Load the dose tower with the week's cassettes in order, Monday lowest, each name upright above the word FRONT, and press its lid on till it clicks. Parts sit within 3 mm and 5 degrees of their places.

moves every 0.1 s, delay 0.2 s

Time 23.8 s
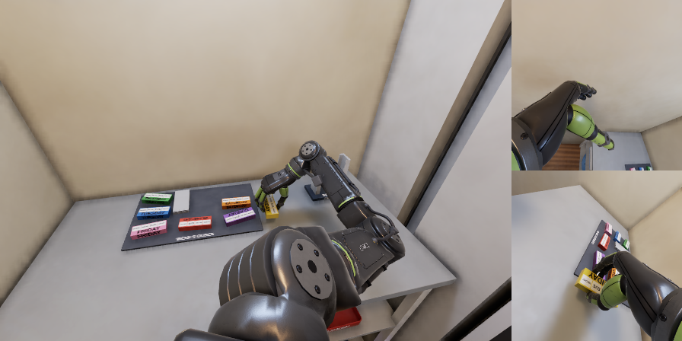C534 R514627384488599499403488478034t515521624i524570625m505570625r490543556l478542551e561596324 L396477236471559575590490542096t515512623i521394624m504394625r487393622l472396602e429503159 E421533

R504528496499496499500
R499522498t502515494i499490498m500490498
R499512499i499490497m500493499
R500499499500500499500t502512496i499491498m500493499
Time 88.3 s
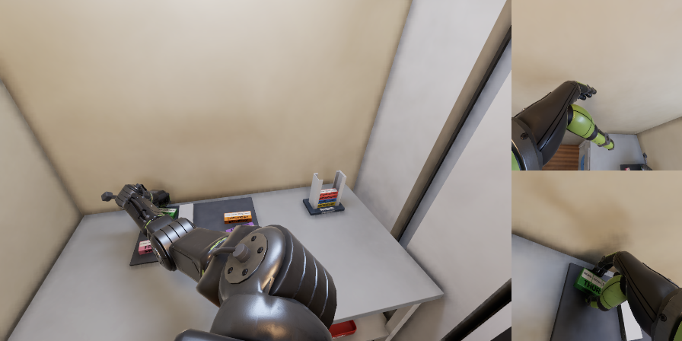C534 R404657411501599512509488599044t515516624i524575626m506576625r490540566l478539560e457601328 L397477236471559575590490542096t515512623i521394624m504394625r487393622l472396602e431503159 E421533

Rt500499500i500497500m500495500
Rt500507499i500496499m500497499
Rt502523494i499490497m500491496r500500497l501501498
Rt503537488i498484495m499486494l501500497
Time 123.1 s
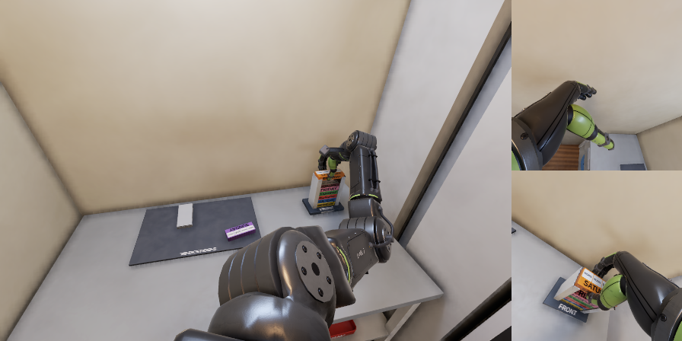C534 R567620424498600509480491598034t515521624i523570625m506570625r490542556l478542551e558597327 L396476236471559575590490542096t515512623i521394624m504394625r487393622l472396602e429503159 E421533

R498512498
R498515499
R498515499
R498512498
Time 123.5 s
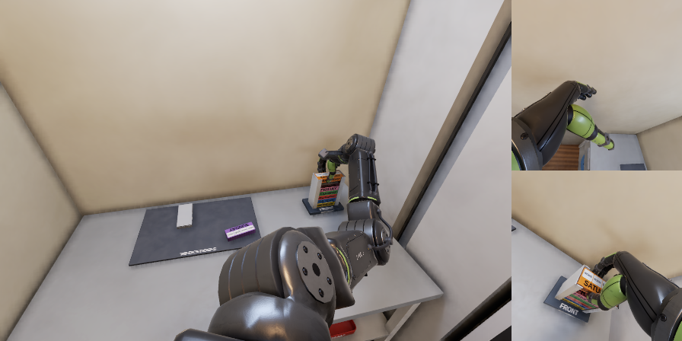C534 R567624424498600509481491598034t515521624i523570625m505570625r490542556l478542551e557599327 L396476236471559575590490542096t515512623i521394624m504394625r487393622l472396602e429503159 E421533

R499509499
R499505499
R498501499
hold
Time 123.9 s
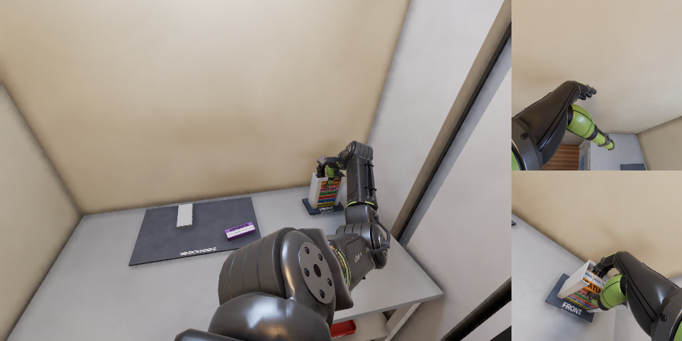C534 R567629424498600509481491598034t515521624i523570625m505570625r490542556l478542551e556600326 L396476236471559575590490542096t515512623i521394624m504394625r487393622l472396602e429503159 E421533

hold
Rt501520495i499490498m500490497
R498498499t499500500i500499500m500499500
R498497499t500498500i500502500m500502500
R499495499t500496500i500504500m500504500
R499487498t501491500i500510500m500510500r500499502l500499501
R499478498t501489500i500512500m500512500r500497503l501497503
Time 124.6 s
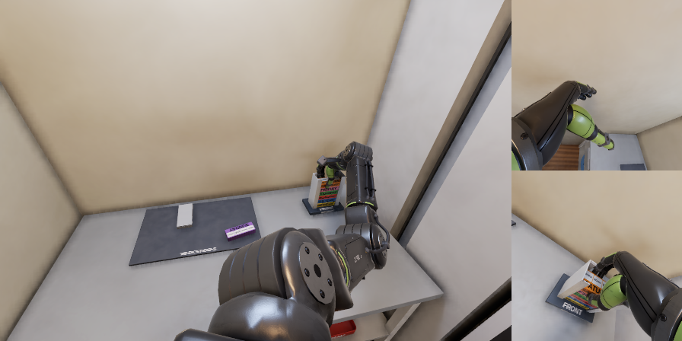C534 R567629424498600509481491598038t514519624i523572626m505572626r490542556l478542551e556601326 L396476236471559575590490542096t515512623i521394624m504394625r487393622l472396602e429503159 E421533

R499467498t501494500i500508500m501508500r500499506l500499504
R495461497501499499500r500500504l500499503
R479469490505499498500t500501500r500500503l500501504
R462483482510498496500r500500502
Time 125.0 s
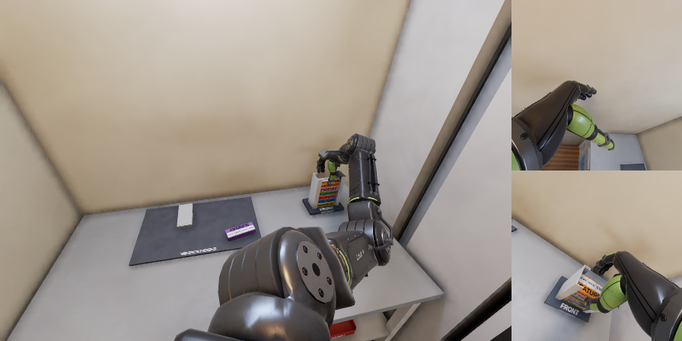C534 R567620424498600509480490598059t515509624i523583626m506583625r490540560l478540554e558597327 L396476236471559575590490542096t515512623i521394624m504394625r487393622l472396602e429503159 E421533

R454498476512497496500r500500502l500500502
R452508475513497497500r500500502l500500501
R451513476512497498500r500500502
R451514477510496499500r500500502l501500501
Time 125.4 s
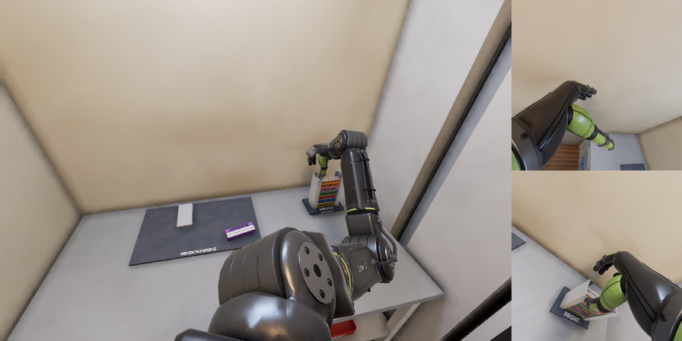C534 R551612416503597525476477594059t515510624i523584626m506584625r490540564l478540558e556610315 L396476236471559575590490542096t515512623i521394624m504394625r487393622l472396602e429503159 E421533

R451514477507496500500
R451514477504496502500
R452513477501496503500l500499501e478520484
R454512478499496503500e479516488
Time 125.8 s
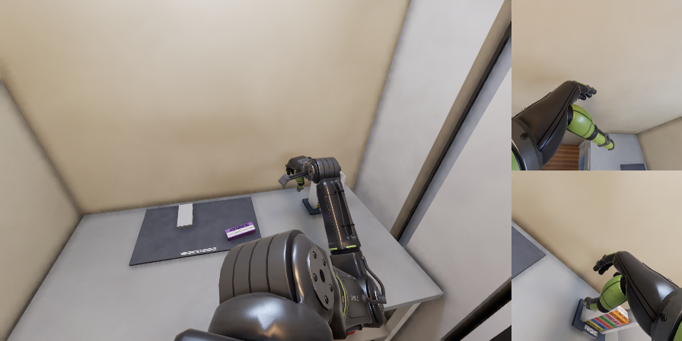C534 R532618408504593537472465589059t515510624i523584626m506584625r490540566l479540559e550620306 L396477236471559575590490542096t515512623i521394624m504394625r487393622l472396602e430503160 E421533

R454512478496496502500e482512493
R453513478493496502500e483509498
R453514478490496502500e483507503
R454516479489496502500e482506506
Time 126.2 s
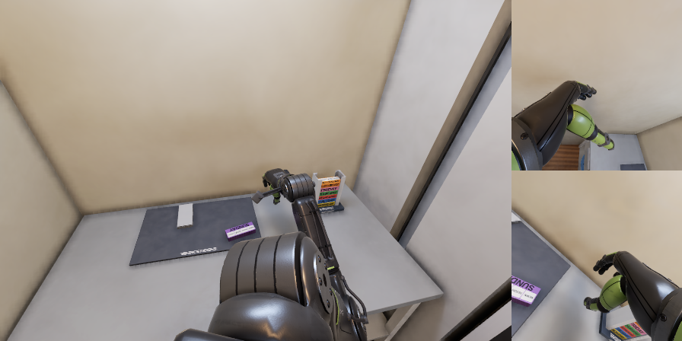C534 R511624399498593536468465588059t515510624i523584626m506584625r490540566l478539560e541628300 L396477236471559575590490542096t515512623i521394624m504394625r487393622l472396602e430503160 E421533

R458520481489496501500e482506505
R462525484489497500500
R473528488491498499500
R484528492494498499500
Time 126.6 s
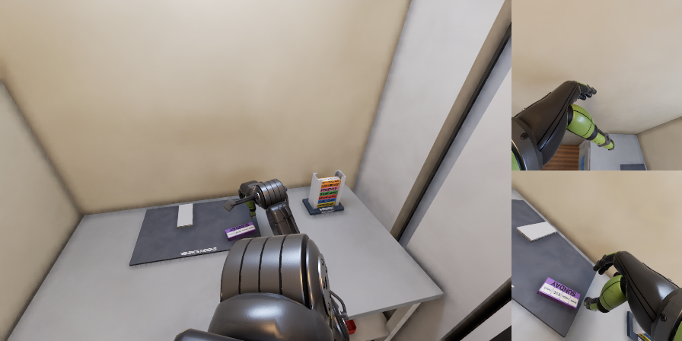C534 R489634388494598519463480591059t515510624i523584626m506584625r490540566l478539560e531631302 L396477237471559575590490542096t515512623i521394624m504394625r487393622l472396602e430503160 E421533

R493522495
R498514497
R500506499500500500500
hold
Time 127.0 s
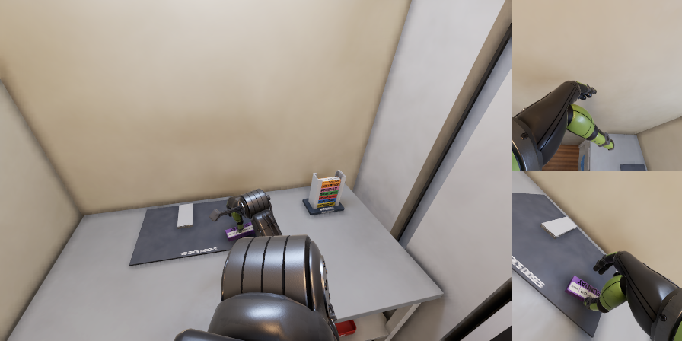C534 R483644386495599511461488591059t515510624i523584626m506584625r490540566l478539560e529633299 L396477237471559575590490542096t515512623i521394624m504394625r487393622l472396602e430503160 E421533

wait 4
R501499499
hold
R501499499
hold
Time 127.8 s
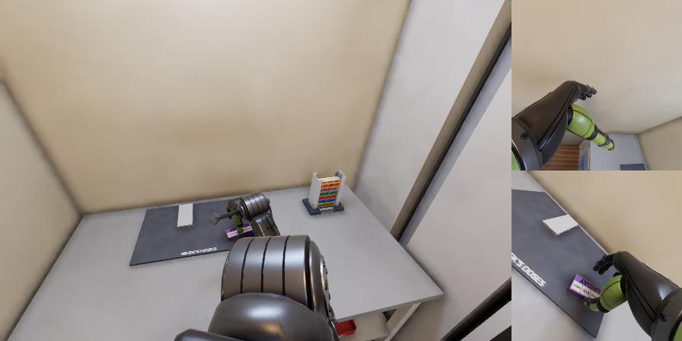C534 R483646386495599511461488591059t515510624i523584626m506584625r490540566l478539560e529633299 L396477237471559575590490542096t515512623i521394624m504394625r487393622l472396602e430503160 E421533

hold
R500506499
R499513499500501500500
R500516499
R500516499
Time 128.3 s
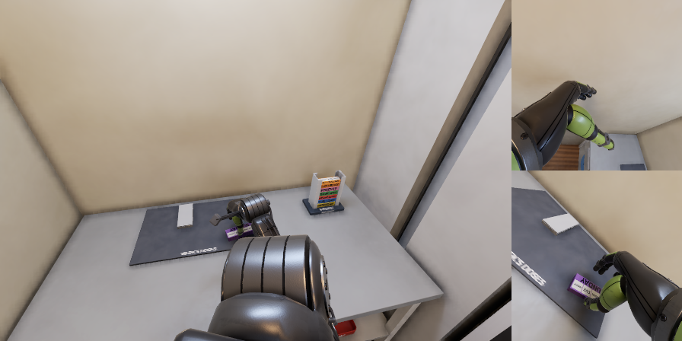C534 R483648386495599511461488591059t515510624i523584626m506584625r490540566l478539560e529633298 L396477237471559575590490542096t515512623i521394624m504394625r487393622l472396602e430503160 E421533

R500514499
R500510499
R500506498
hold
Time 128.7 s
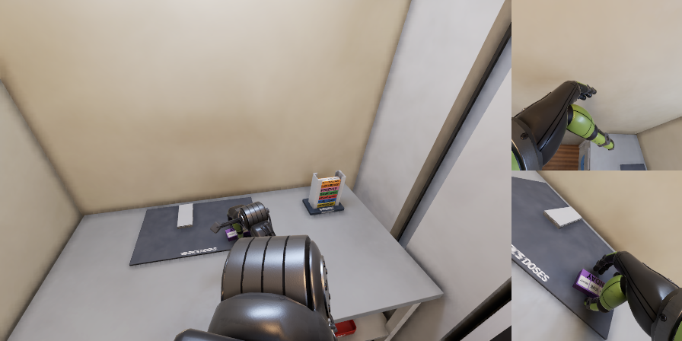C534 R483655386495599511462488592059t515510624i523584626m506584625r490540566l478539560e528634295 L396477237471559575590490542096t515512623i521394624m504394625r487393622l472396602e430503160 E421533

R501499499
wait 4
R500500500
hold
hold
hold
Rt500505500i500495500m500495500
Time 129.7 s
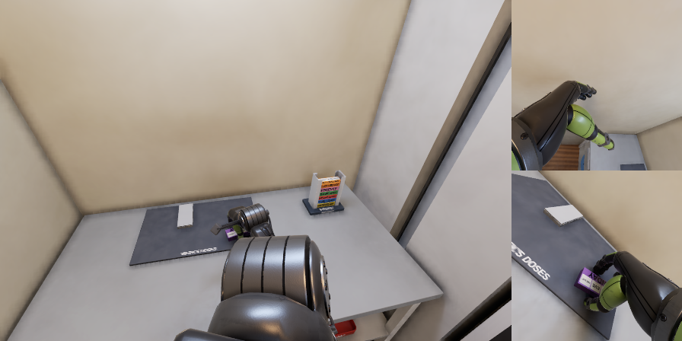C534 R483656386495599511462488592059t515510624i523584626m506584625r490540566l478539560e528634295 L396477237471559575590490542096t515512623i521394624m504394625r487393622l472396602e430503160 E421533

hold
Ri500495500m500495500
Rt500504500i500495500m500495500
Rt500504500i500495500m500495500
Rt500504500i500495500m500495500
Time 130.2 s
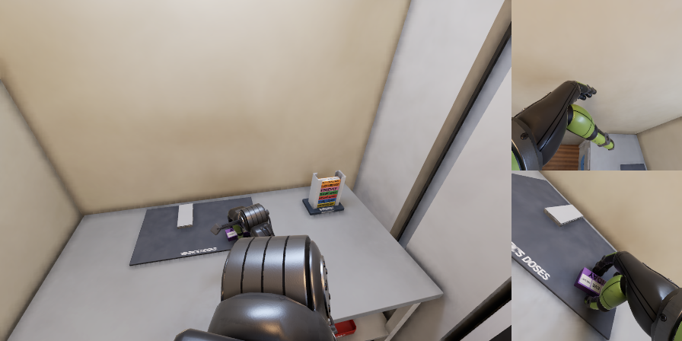C534 R483656386495599511462488592050t515513624i523578626m506578626r490540566l478539560e528634295 L396477237471559575590490542096t515512623i521394624m504394625r487393622l472396602e430503160 E421533

Rt500504500i500494500m500495500
R500499499t500504500i500494500m500495500
Rt500505500i500494500m500494500
Rt499500500i500499500m500497500
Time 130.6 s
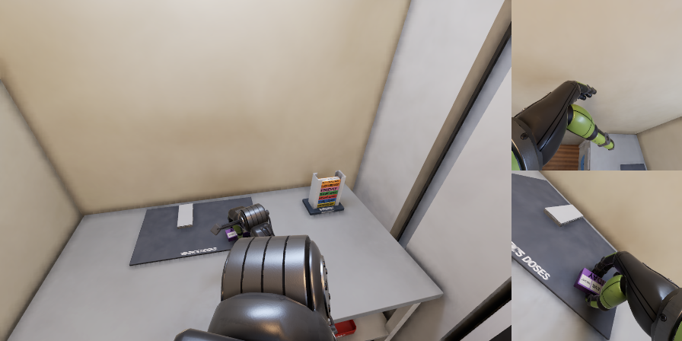C534 R483657386495599511462488592038t515517624i523570626m506571626r490540566l478539560e528634294 L396477237471559575590490542096t515512623i521394624m504394625r487393622l472396602e430503160 E421533

R500494499t501515497i499493498m500494497r500500499l501500499
R501484499t502529493i499486496m499488495r500500497l501500497
R500477500500504500500t504540487i498481494m499483493
R499478501500512500500t504538487m499483493r500500497l501500497
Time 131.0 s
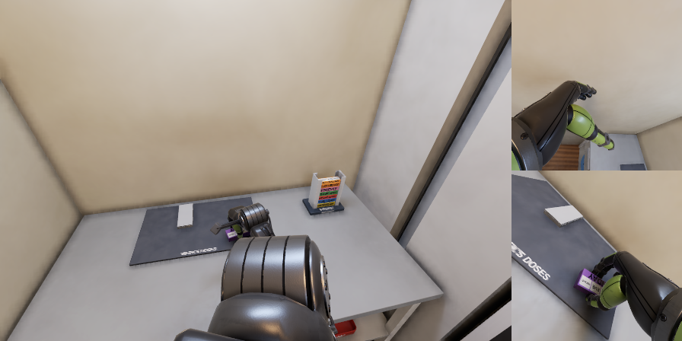C534 R483655385495599511462488592036t515518624i523569625m506569625r490540565l479539559e528634295 L396477237471559575590490542096t515512623i521394624m504394625r487393622l472396602e430503160 E421533

R497483503500520500500t504539486i498479493m499481492r500500497
R495489504500526500500i498479493l500500498
R495493506500529500500r500500497l500500498
R495496507500529500500
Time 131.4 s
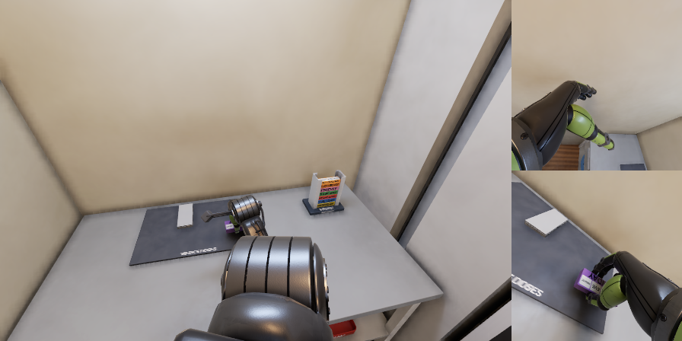C534 R482647387498599512483488598034t515520624i524568625m506569625r490540561l479539555e522635297 L396477237471559575590490542096t515512623i521394624m504394625r487393622l472396602e430503160 E421533

R495497506500529499500m500481493r500501497l500501498
R496498506500529499500
R496499507500529499500
R496499507500529499500r499501499l500501499
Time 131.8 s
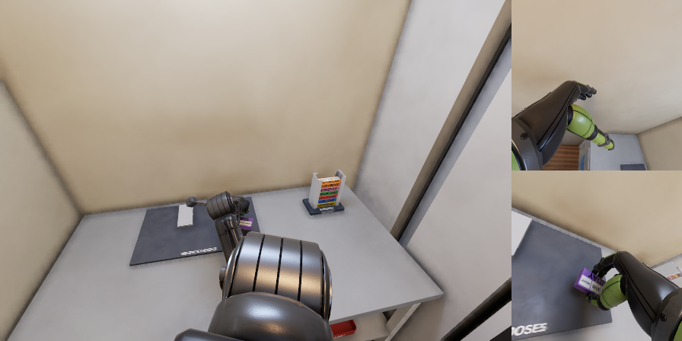C534 R480646390503599511527488596034t515520625i524568625m507569625r490540558l479540553e504636299 L396477237471559575590490542096t515512623i521394624m504394625r487393622l472396602e430503160 E421533

R496499507500529500500
R496500507501529500500
R496502506500529499500m498481492r500501499l500501499e473486519
R496504506500528500500
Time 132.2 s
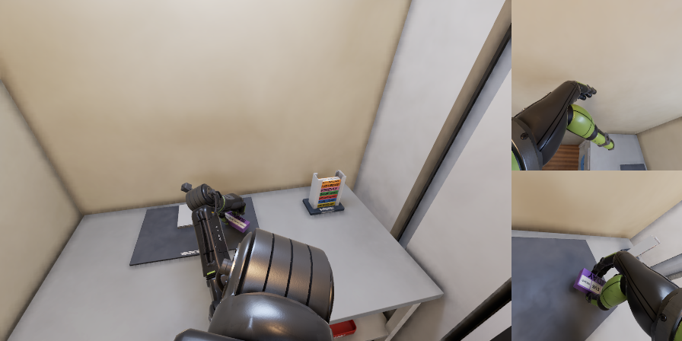C534 R479646393507599509566488574034t515520625i525568625m507569625r490541557l478541552e488633304 L396477237471559575590490542096t515512623i521394624m504394625r487393622l472396602e430503160 E421533

R498509505500524500500
R500516502500517500500
R500519500500509500500
R501516500
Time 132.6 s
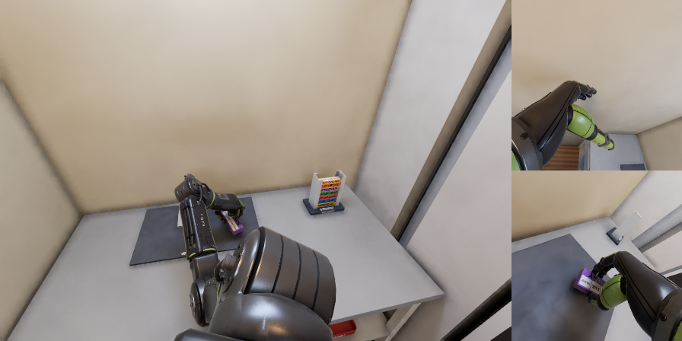C534 R478651396511599505590488542034t515520625i525568625m507569625r490542556l478542551e476626313 L396477237471559575590490542096t515512623i521394624m504394625r487393622l472396602e430503159 E421533

R501511499
R501504498500500500500
hold
R500500499
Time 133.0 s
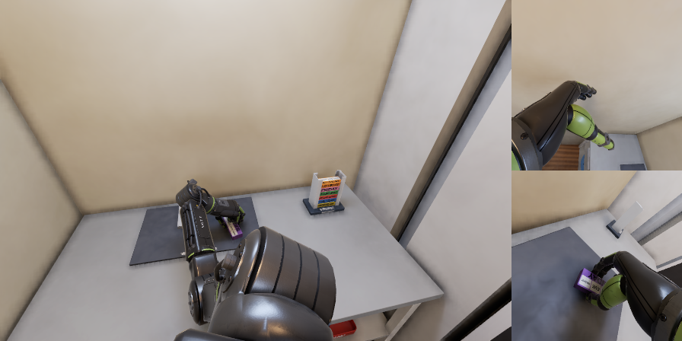C534 R478656396511599505591488539034t515520624i525568625m506569625r490542556l478542551e476626313 L396477236471559575590490542096t515512623i521394624m504394625r487393622l472396602e430503159 E421533

Rt505539485r500501499
Rt503521495i498489497m499490497r500501500
Rt500499500i500499500m500499500r500499500
R501499499t500498500i500502500m500502500r500499500
R501498499t500497500i500504500m500504500
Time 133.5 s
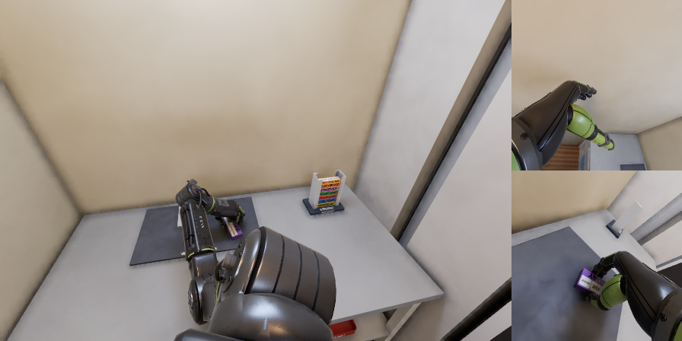C534 R477656396511599505591488539036t515518624i524569626m506569626r490542556l478542551e476626313 L396477237471559575590490542096t515512623i521394624m504394625r487393622l472396602e430503160 E421533

R500493499t500493500i500511500m500510500r500499502l500499501
R500484499t500490500i500514500m500513500r500499503l501498505
R501479499501496500500t500494500i500510500m500509500r500499507l500499503
R501481498500489500500t500499500i499504500l501499505
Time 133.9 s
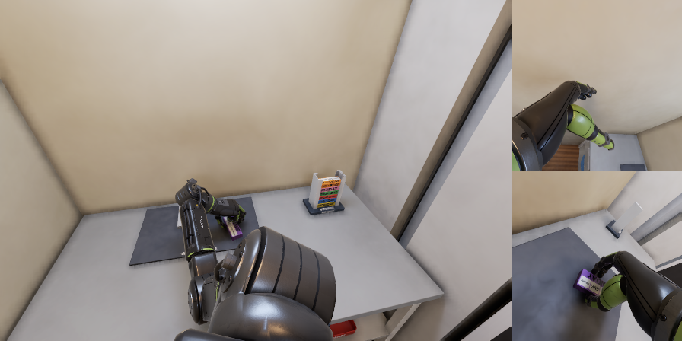C534 R477655396511599505591488539049t515513625i524577626m506577626r490541557l478541552e476626313 L396477237471559575590490542096t515512623i521394624m504394625r487393622l472396602e430503159 E421533

R501486498500482500500r500500504l501499504
R501490499500476500500r500500502
R501493498500472500500r500500502l500500502
R502494498500471500500r500500502l500500501
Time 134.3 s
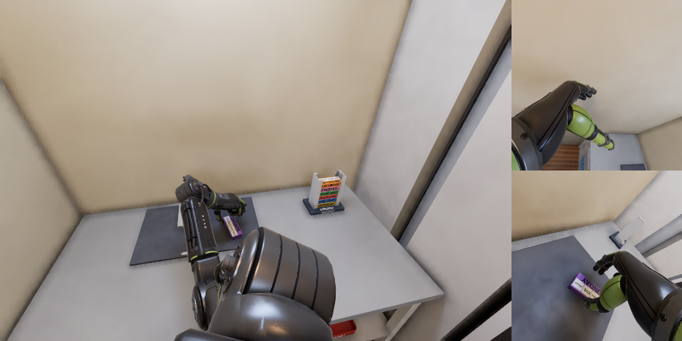C534 R477648396510599507581488557059t515510625i524584626m506583626r490540564l479540558e478627311 L396477236471559575590490542096t515512623i521394624m504394625r487393622l472396602e430503159 E421533

R502494498500472500500e529510491
R501494498500472501500e530508494
R501494498500472501500e530507495
R502494497501472500500
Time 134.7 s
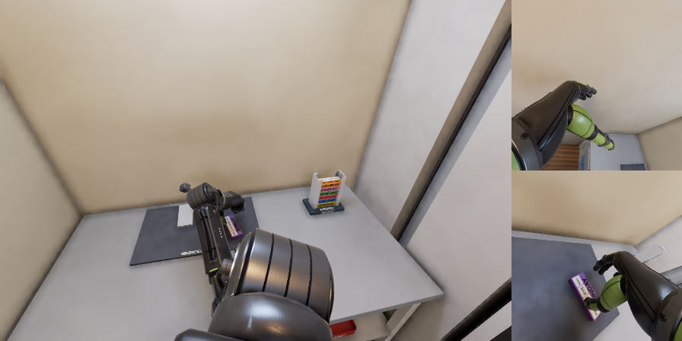C534 R477646396507599510549488586059t515510625i523584626m506583626r490540566l479539559e489633306 L396477237471559575590490542096t515512623i521394624m504394625r487393622l472396602e430503160 E421533

R502494498501472500500
R502495497500472501500
R503495497500472501500
R503495496500472501500
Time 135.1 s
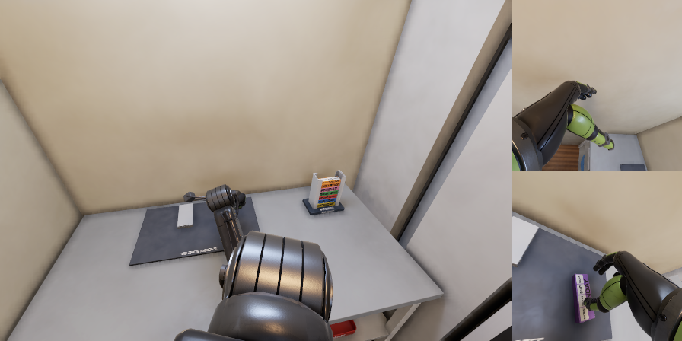C534 R478644395501599512503488599059t515510625i523584626m506583626r490540566l479539559e506635305 L396477237471559575590490542096t515512623i521394624m504394625r487393622l472396602e430503160 E421533

R503496496500471501500
R502497496500471500500
R502497496500472500500
R503498496500472501500
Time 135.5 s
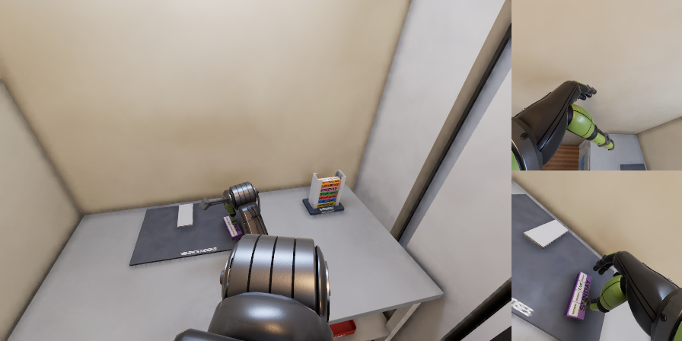C534 R478642394496599512465488593059t515510625i523584626m506583626r490540566l479539559e517634306 L396477237471559575590490542096t515512623i521394624m504394625r487393622l472396602e430503160 E421533

R503499495499472501500
R502498496499472501500
R502499496500472500500
R502500495500472500500
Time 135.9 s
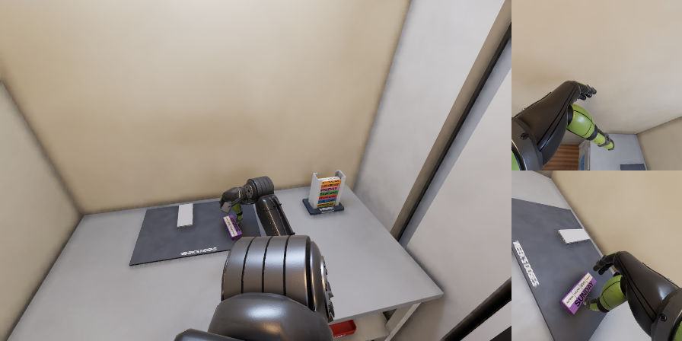C534 R479642392492599509429488570059t515510625i523584626m506583626r490540566l479539559e529629311 L396477237471559575590490542096t515512623i521394624m504394625r487393622l472396602e430503160 E421533

R502499495500472501500
R502499496500472501500
R502501496500472500500e501487521
R502502496500471500500
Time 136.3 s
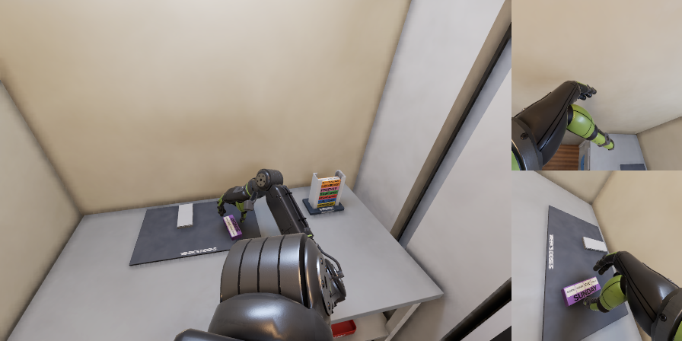C534 R479642390488599504407488534059t515510625i523584626m506583626r490540566l479539559e536623318 L396477236471559575590490542096t515512623i521394624m504394625r487393622l472396602e430503159 E421533

R502502496500472500500
R502502497500472500500
R501503498500475500500
R500503498500479500500
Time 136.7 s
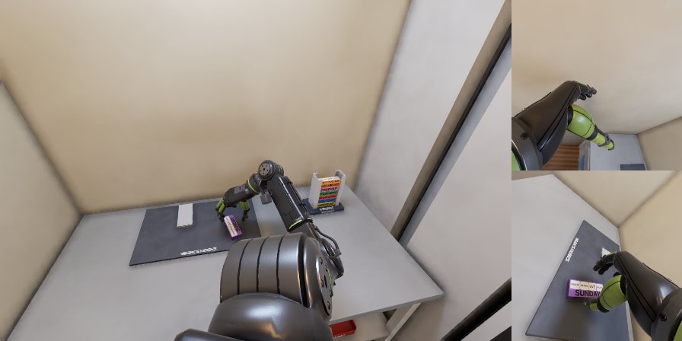C534 R480643389488599499401488491059t515510625i523584626m506583626r490540566l479539559e537616327 L396477236471559575590490542096t515512623i521394624m504394625r487393622l472396602e430503159 E421533

R500504498500484500500
R500504499500491500500
R500503499500496500500
hold
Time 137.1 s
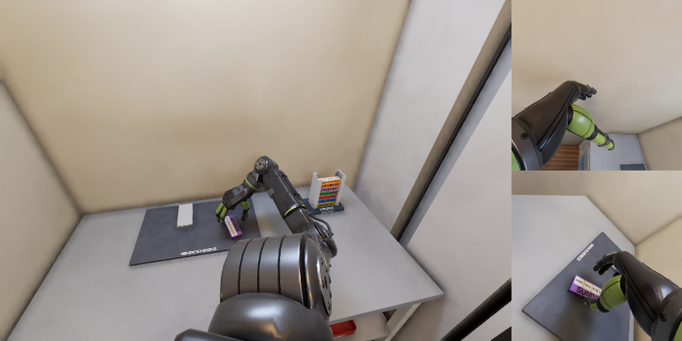C534 R480646388488599496408487463059t515510625i523584626m506583626r490540566l479539559e534611335 L396477236471559575590490542096t515512623i521394624m504394625r487393622l472396602e430503159 E421533

hold
hold
R500506499500498499500
R499513500500496499500
R499516500
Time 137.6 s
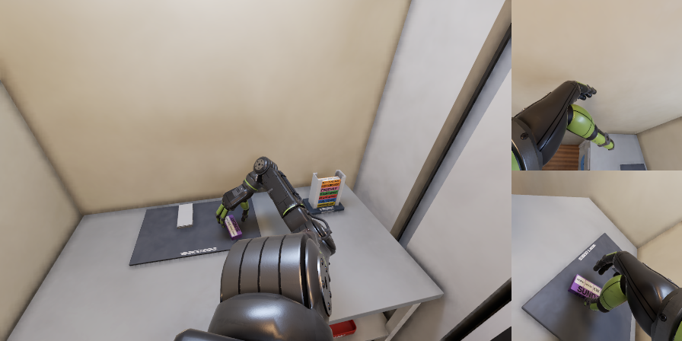C534 R480647388488599495409487461059t515510625i523584626m506583626r490540566l479539559e533610336 L396477236471559575590490542096t515512623i521394624m504394625r487393622l472396602e430503159 E421533

R500515499
R500514498
R500510499
R501505499
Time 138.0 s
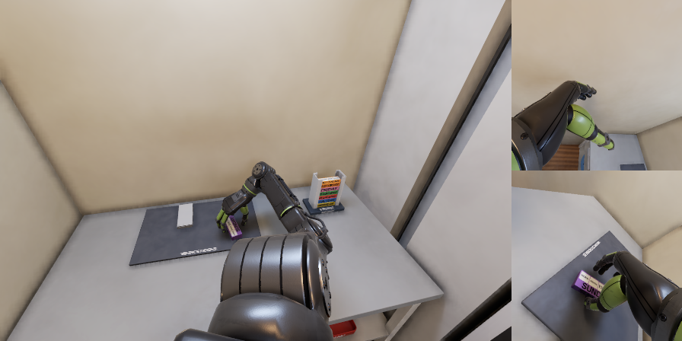C534 R480653388489599495410488458059t515510625i523584626m506583626r490540566l479539559e532611336 L396477236471559575590490542096t515512623i521394624m504394625r487393622l472396602e430503159 E421533

hold
hold
hold
Rt500505500i500496500m500495500
